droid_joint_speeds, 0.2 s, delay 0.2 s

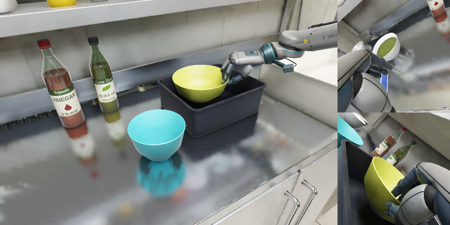R joints 123 36 11 56 61 -63 -91, 712 -320 125, 37 29 -88, 54 71 46, 0, tips 16 42 119, 21 57 122, 3 51 120, -13 52 120, -28 56 107. L joints 155 79 58 114 49 111 -168, 481 346 279, 0 0 -100, -95 -31 0, 93, tips 15 10 122, 21 -103 119, 4 -105 123, -13 -106 119, -28 -102 98. Torso joints 781. Camera 285 201 442, 70 -45 -56, -57 -82 -5

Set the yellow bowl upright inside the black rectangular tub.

[-0.21, 0.05, 0.14, -0.06, -0.02, 0.04, -0.13, 1.00, 0.000, 0.000, 0.000, 0.000, 0.000, 0.000, 0.000, 0.000, 0.000, 0.000, 0.000, 0.000, 0.000, 0.000, 0.000, 0.00, 0.00, 0.00, 0.01, 0.00, 0.00, 0.01, 0.00, 0.000, 0.000, 0.000, 0.000, 0.000, 0.000, 0.000, 0.000, 0.000, 0.000, 0.000, 0.000, 0.000, 0.000, 0.000, 0.003]
